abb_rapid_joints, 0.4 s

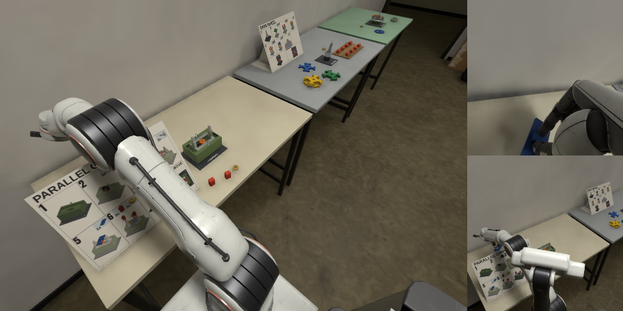R joints -6 46 74 -60 53 70, 828 -25 77, 3 -2 -100, 65 -76 4, 0, tips 21 51 176, 22 82 178, 9 62 94, -14 58 83, -30 58 75. Torso joints 511. Base. Camera -4 99 756, 45 -50 -74, -74 -67 0
MoveAbsJ [-5.8,45.6,73.7,-59.9,52.8,70.0], vmax, fine, tool0;
g_MoveTo 0.0;
Set_thumb [21.5,51.1,176.2];
Set_index [22.5,81.9,178.0];
Set_middle [9.4,62.3,93.9];
Set_ring [-13.7,57.9,83.0];
Set_little [-30.4,57.9,75.1];
Set_torso [510.9];
Set_base [0.0,0.0,0.0];

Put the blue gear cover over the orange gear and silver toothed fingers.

MoveAbsJ [3.1,34.6,86.5,-54.2,40.5,61.0], vmax, fine, tool0;
g_MoveTo 0.1;
Set_thumb [23.5,71.0,168.9];
Set_index [26.2,61.6,170.2];
Set_middle [9.5,64.4,89.4];
Set_ring [-14.8,60.4,79.7];
Set_little [-30.4,58.9,72.1];
Set_base [0.0,-0.1,0.0];
